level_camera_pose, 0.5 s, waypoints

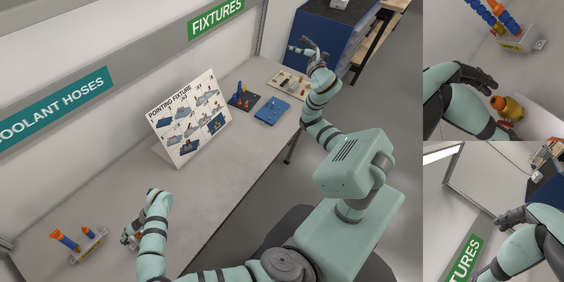R 305 466 822, -73 -17 66, 66 8 75, 81, tips 13 -10 103, 18 89 104, 3 90 105. L -267 911 295, -8 100 -5, 83 10 54, 70, tips 12 6 104, 20 -76 105, 5 -76 105. Base. Camera 982, 0 78 63, 100 0 0
R576617455427483566566508575081t500500500i500500500m500500500 L433728324492600495583510554070t500500500i500500500m500500500 B500500500

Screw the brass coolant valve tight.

R576616455 L433729326500600500584500555051t500489500i500508499m500508499
